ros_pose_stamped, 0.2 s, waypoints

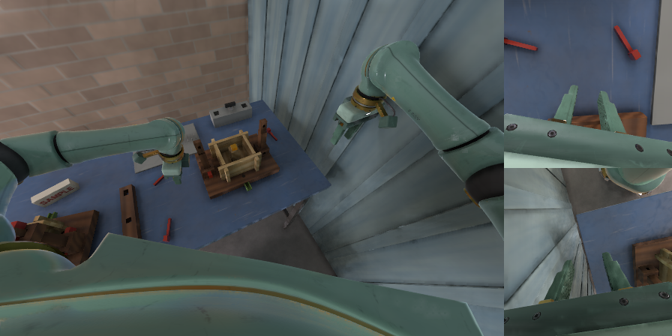R 522 -200 232, 0 0 -100, -57 82 0, 45. L 373 322 95, -7 19 -98, 95 31 -1, 32. Base. Camera 118 12 614, 54 9 -84, 17 -99 0
right_pose: {position: {x: 0.5224, y: -0.2002, z: 0.2316}, orientation: {x: -0.296, y: 0.955, z: 0.001, w: 0.000}}
right_gripper: {position: 0.0446}
left_pose: {position: {x: 0.3726, y: 0.3223, z: 0.0949}, orientation: {x: -0.583, y: -0.806, z: -0.057, w: 0.085}}
left_gripper: {position: 0.0319}
base: {forward: 0.0000, left: 0.0000, turn_left: 0.000}

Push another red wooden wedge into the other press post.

right_pose: {position: {x: 0.5226, y: -0.2001, z: 0.2314}, orientation: {x: -0.295, y: 0.955, z: 0.001, w: 0.000}}
left_pose: {position: {x: 0.3741, y: 0.3386, z: 0.0913}, orientation: {x: -0.706, y: -0.699, z: -0.020, w: 0.117}}
